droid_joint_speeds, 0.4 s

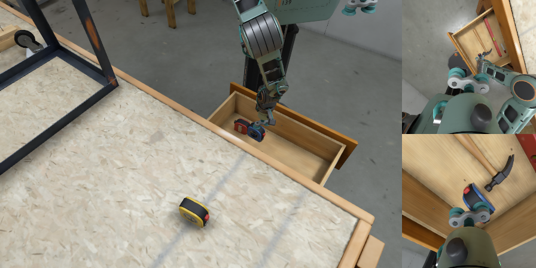R joints 92 0 22 112 24 18 174, 346 -151 756, 0 -2 -100, 25 -97 2, 0. L joints 151 -2 60 86 62 -62 -2, 459 -13 1315, 0 0 -100, 0 -100 0, 40. Torso joints 768. Camera 1046 -447 1685, -60 3 -80, 11 99 -5

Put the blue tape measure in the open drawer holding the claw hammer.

[-0.59, 0.15, 0.30, -0.50, 0.26, 0.10, -0.30, 1.00, 0.01, -0.03, -0.02, -0.04, 0.01, -0.04, -0.02, 0.00, -0.008]
